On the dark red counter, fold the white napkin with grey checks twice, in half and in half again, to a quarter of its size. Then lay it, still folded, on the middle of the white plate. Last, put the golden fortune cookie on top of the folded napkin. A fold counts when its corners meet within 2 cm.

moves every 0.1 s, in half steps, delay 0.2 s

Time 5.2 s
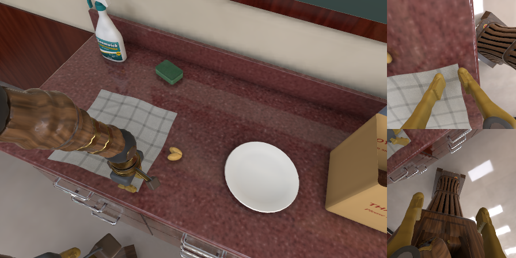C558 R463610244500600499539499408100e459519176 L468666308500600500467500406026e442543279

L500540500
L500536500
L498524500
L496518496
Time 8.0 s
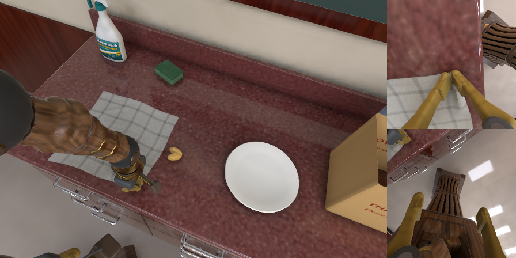C558 R463610244500600499539499408100e459519176 L469672308500600500467500406002e445548282

L507466524506500494500
L515442538510502490500
L517428544510502488500
L519420547512502488500
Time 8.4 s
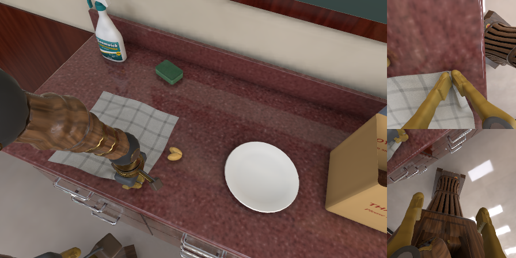C558 R463610244500600499539499408100e459519176 L470669311502600502467502406002e444546282

L519418551512502488500
L519418551512502488500
L519418551512502488500
L519418551512500488500
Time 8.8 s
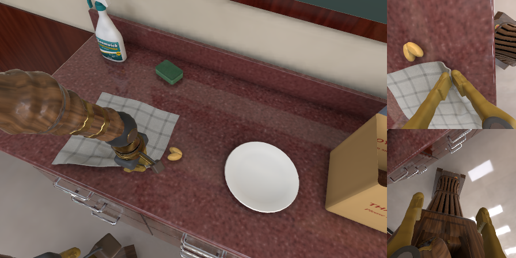C558 R463610244500600499539499408100e459519176 L474654320510599509466512407002e437537279

L521418549512500488500
L519422545512502488500
L515432542510502488500
L509454528
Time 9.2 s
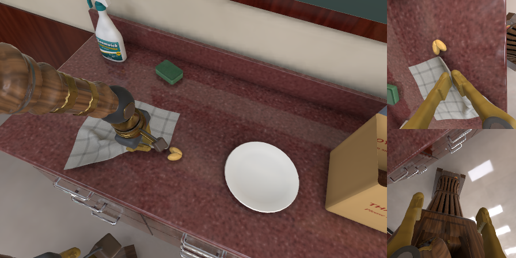C558 R463610244500600499539499408100e459519176 L478642328516598515467520408002e433532278

L502476514504500496500
hold
hold
hold
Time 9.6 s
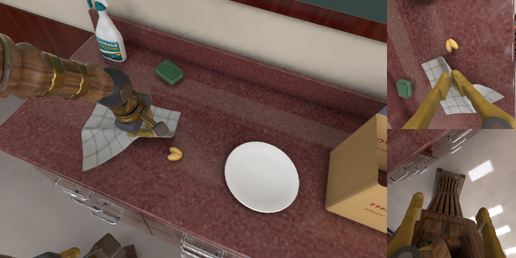C558 R463610244500600499539499408100e459519176 L480635332520596518467524409002e430529277

hold
hold
hold
L496500498
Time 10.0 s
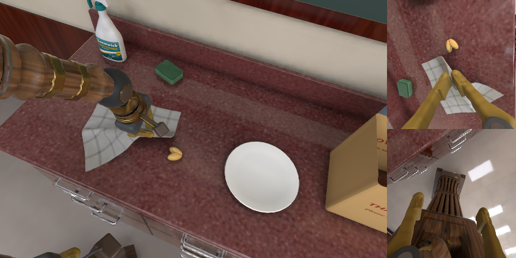C558 R463610244500600499539499408100e459519176 L480635332520596518467525409002e430529277

hold
hold
hold
hold
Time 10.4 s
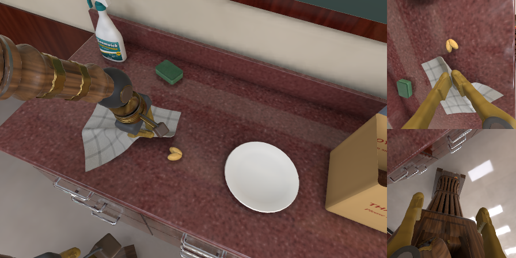C558 R463610244500600499539499408100e459519176 L480635332520596518467524409002e430529277

hold
hold
hold
hold
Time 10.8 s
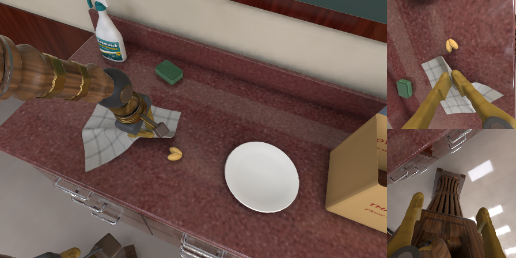C558 R463610244500600499539499408100e459519176 L480635332520596518467524409002e430529277

hold
hold
hold
hold
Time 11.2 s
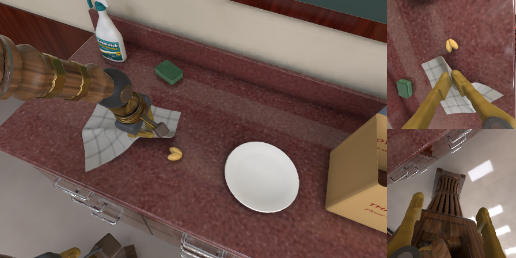C558 R463610244500600499539499408100e459519176 L480635332520596518467524409002e430529277

hold
hold
hold
hold
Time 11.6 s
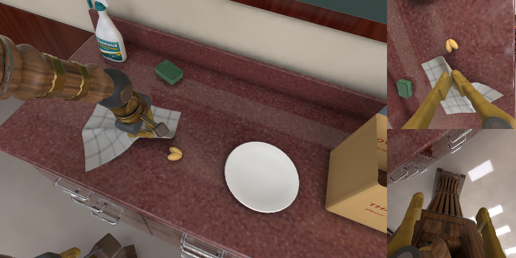C558 R463610244500600499539499408100e459519176 L480635332520596518467524409002e430529277

hold
hold
hold
hold
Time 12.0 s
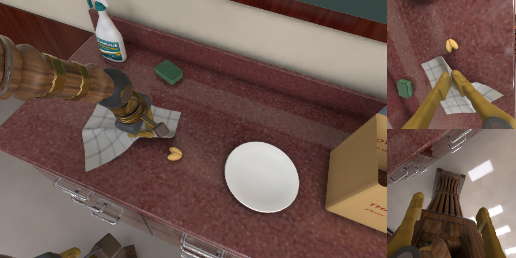C558 R463610244500600499539499408100e459519176 L480635332520596518467524409002e430529277

hold
hold
hold
hold
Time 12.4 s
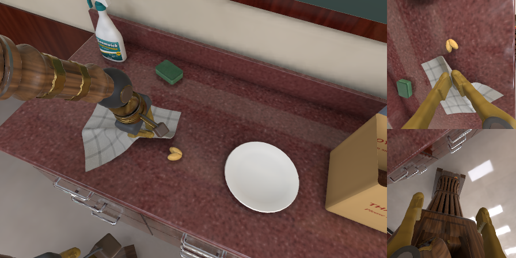C558 R463610244500600499539499408100e459519176 L480635332520596518467524409002e430529277

hold
hold
hold
hold
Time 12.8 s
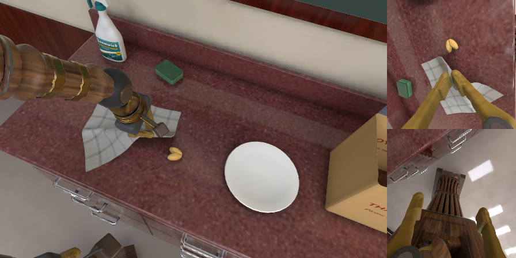C558 R463610244500600499539499408100e459519176 L480635332520596518467524409002e430529277

hold
hold
hold
hold
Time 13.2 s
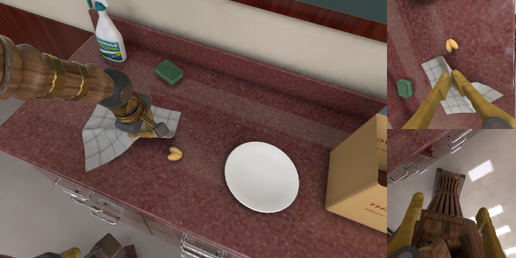C558 R463610244500600499539499408100e459519176 L480635332520596518467524409002e430529277

hold
hold
hold
hold
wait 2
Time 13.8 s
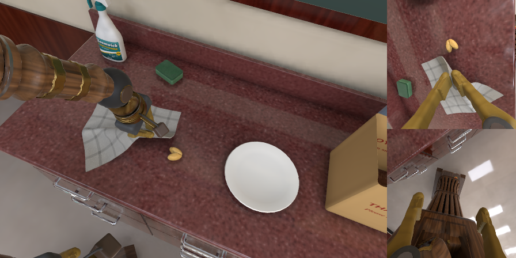C558 R463610244500600499539499408100e459519176 L480635332520596518467524409002e430529277

hold
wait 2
L513502522502494494500
L529504545504488490500
L546508569504482486500
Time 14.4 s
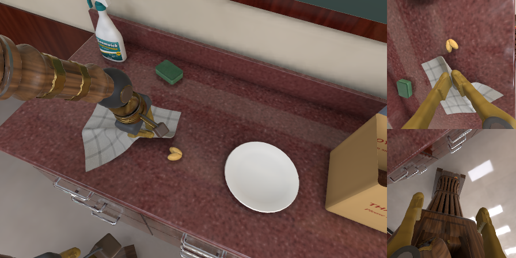C558 R463610244500600499539499408100e459519176 L480635332520596518467524409002e430529277

L550512577506480486500
L544524577506482486500
L534540571506486488500
L522558567
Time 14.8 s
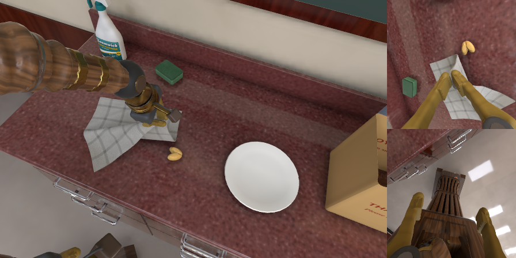C558 R463610244500600499539499408100e459519176 L489638345525594523479528406002e435536285

L514570562
L508574556
L505566546
L501544530
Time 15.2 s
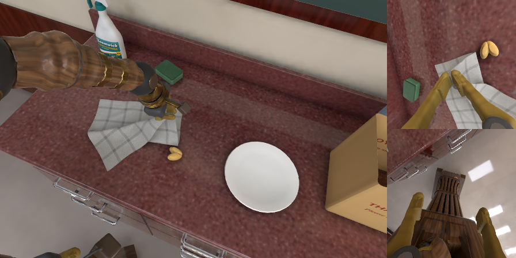C558 R463610244500600499539499408100e459519176 L493649356527593525483530406002e439546295

hold
hold
hold
hold
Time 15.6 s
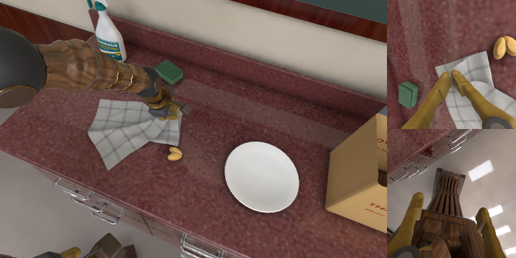C558 R463610244500600499539499408100e459519176 L494655360527593525483531406002e441551300

L494498500
hold
hold
hold
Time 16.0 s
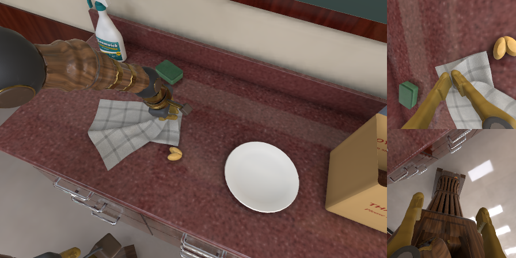C558 R463610244500600499539499408100e459519176 L494655360528593525483531406002e440551300

hold
hold
hold
hold
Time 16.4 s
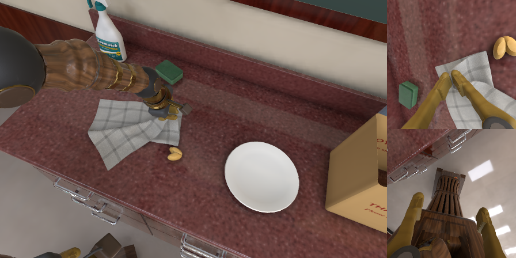C558 R463610244500600499539499408100e459519176 L493655360528593525483531406002e440551300

hold
hold
hold
hold
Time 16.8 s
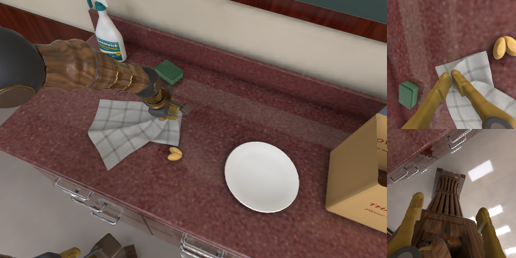C558 R463610244500600499539499408100e459519176 L493655360528593525483531406002e440551300

hold
hold
hold
hold
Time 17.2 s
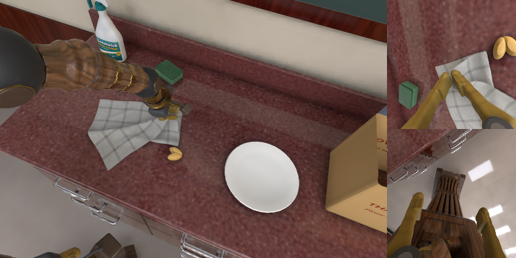C558 R463610244500600499539499408100e459519176 L493655360528593525483531406002e440551300

hold
hold
hold
hold
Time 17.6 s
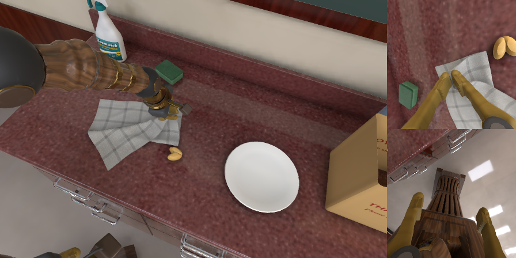C558 R463610244500600499539499408100e459519176 L493655360528593525483531406002e440551300

hold
hold
hold
hold
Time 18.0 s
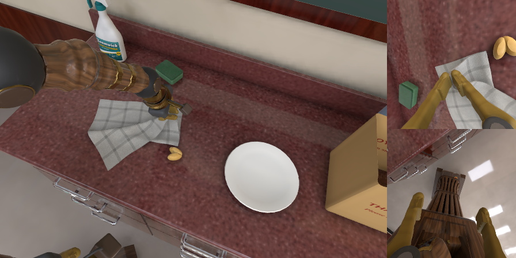C558 R463610244500600499539499408100e459519176 L493655360528593525483531406002e440551300

hold
hold
hold
hold
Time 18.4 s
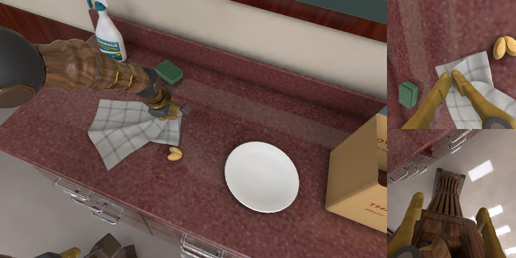C558 R463610244500600499539499408100e459519176 L493655360528593525483531406002e440551300

hold
hold
hold
hold
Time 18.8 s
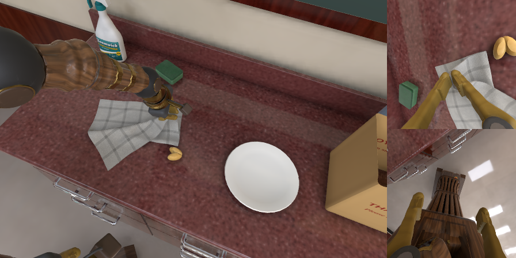C558 R463610244500600499539499408100e459519176 L493655360528593525483531406002e440551300

hold
hold
hold
hold
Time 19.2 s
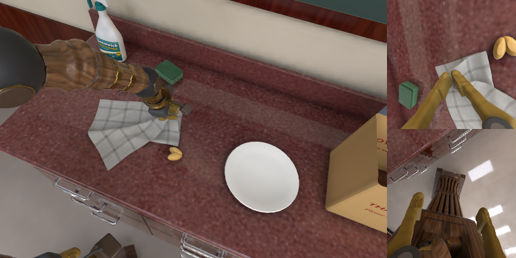C558 R463610244500600499539499408100e459519176 L493655360528593525483531406002e440551300

hold
hold
hold
hold
